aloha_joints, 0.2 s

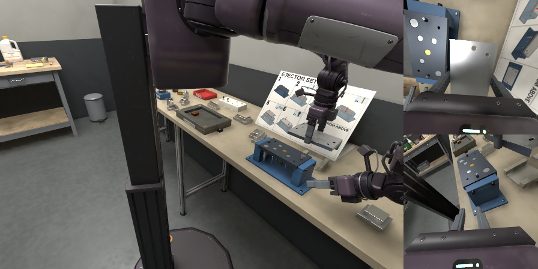R joints 78 41 -131 73 -27 57 -143, 409 -167 66, -39 72 -57, 92 28 -28, 26. L joints 85 8 -107 73 -71 0 99, 504 6 129, 0 0 -100, 84 54 0, 90. Torso joints 917. Base. Camera -7 -592 510, 13 86 -49, 99 -15 1
[1.488, 0.134, -1.873, 1.280, -1.245, 0.002, 1.724, 0.82, 1.364, 0.712, -2.285, 1.279, -0.469, 1.004, -2.500, 0.23, 0.917, 0.000, 0.000, 0.000]

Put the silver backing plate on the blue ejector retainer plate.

[1.488, 0.156, -1.856, 1.365, -1.262, -0.028, 1.774, 0.73, 1.364, 0.713, -2.284, 1.280, -0.468, 1.002, -2.500, 0.23, 0.917, 0.000, 0.000, 0.000]
